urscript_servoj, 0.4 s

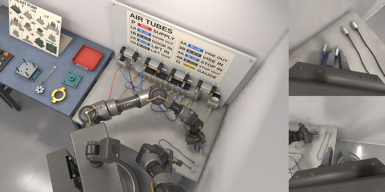R joints 149 7 -106 132 -70 23 55, 408 -118 280, 43 -21 -88, -43 -90 0, 28. L joints 98 4 -128 65 -24 36 -105, 627 -28 18, -7 -54 -84, -99 12 0, 13. Torso joints 656. Base. Camera 109 -330 1692, 18 40 -90, 94 -32 5
servoj([2.5947, 0.1173, -1.8557, 2.3095, -1.2184, 0.3972, 0.9556]) # right
rq_move(190) # right
servoj([1.7049, 0.0668, -2.2318, 1.1300, -0.4105, 0.6287, -1.8338]) # left
rq_move(224) # left
set_torso([0.656])
set_base([0.000, 0.000, 0.0000])

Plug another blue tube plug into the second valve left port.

servoj([1.7161, 0.0764, -2.2238, 1.1543, -0.4157, 0.6148, -1.8221]) # left
rq_move(254) # left
set_base([0.000, 0.000, 0.0003])
